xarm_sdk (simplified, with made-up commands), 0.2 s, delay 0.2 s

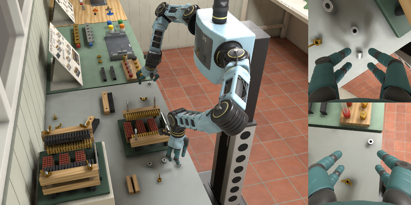R 290 -368 95, 6 -51 -86, -99 -10 -1, 72, tips 19 -44 131, 19 44 131, -19 44 131, -19 -44 131. L 293 233 55, 0 0 -100, -68 -73 0, 35, tips 19 26 131, 19 -25 131, -19 -26 131, -19 26 131. Base. Camera 632 1227 1115, -19 -78 -59, -97 24 -1
right.set_servo_cartesian([290.4, -368.3, 95.3, -179.6, -30.9, -84.3])
right.set_gripper_position(548)
right.move_thumb(18.5, -44.1, 130.7)
right.move_index(18.6, 44.1, 131.1)
right.move_middle(-18.6, 44.2, 131.1)
right.move_ring(-18.6, -43.9, 131.0)
left.set_servo_cartesian([293.3, 233.4, 55.1, 180.0, 0.1, -43.0])
left.set_gripper_position(263)
left.move_thumb(18.6, 25.5, 130.8)
left.move_index(18.6, -25.3, 131.3)
left.move_middle(-18.6, -25.9, 131.2)
left.move_ring(-18.6, 25.9, 131.1)
base.move(0.0, 0.0, 0.0)

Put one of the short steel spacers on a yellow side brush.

right.set_servo_cartesian([255.1, -447.6, 71.2, -180.2, -43.7, -116.8])
right.set_gripper_position(546)
right.move_thumb(18.5, -43.9, 130.7)
right.move_index(18.6, 44.4, 131.1)
right.move_middle(-18.6, 43.9, 131.1)
right.move_ring(-18.6, -44.2, 131.0)
left.set_servo_cartesian([294.2, 233.4, 55.0, 180.0, 0.0, -44.5])
left.set_gripper_position(267)
left.move_thumb(18.6, 25.7, 130.8)
left.move_index(18.6, -25.6, 131.3)
left.move_middle(-18.6, -25.8, 131.3)
left.move_ring(-18.6, 25.8, 131.2)
